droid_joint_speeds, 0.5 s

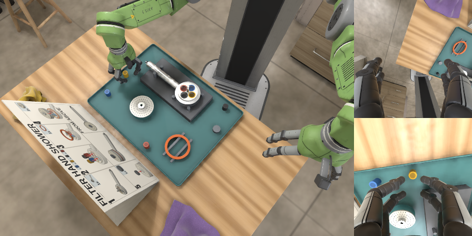R joints 29 -12 58 57 135 127 -46, 448 -396 50, 0 0 -100, -88 47 0, 32, tips 18 -24 147, 18 24 147, -18 24 146, -18 -24 147. L joints -1 35 57 26 107 162 -162, 632 188 294, 0 0 -100, 0 -100 0, 126, tips 18 74 147, 18 -74 147, -18 -74 147, -18 74 147. Torso joints 807. Base. Camera 869 -20 887, -35 -15 -92, -37 93 -1

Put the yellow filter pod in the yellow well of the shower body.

[0.01, 0.01, -0.05, 0.00, 0.03, -0.05, 0.02, 0.75, 0.000, 0.000, 0.000, 0.000, 0.000, 0.000, 0.000, 0.000, 0.000, 0.000, 0.000, 0.000, 0.00, 0.00, 0.00, 0.00, 0.00, 0.00, 0.00, 0.00, 0.000, 0.000, 0.000, 0.000, 0.000, 0.000, 0.000, 0.000, 0.000, 0.000, 0.000, 0.000, 0.000, 0.000, 0.000, 0.000]
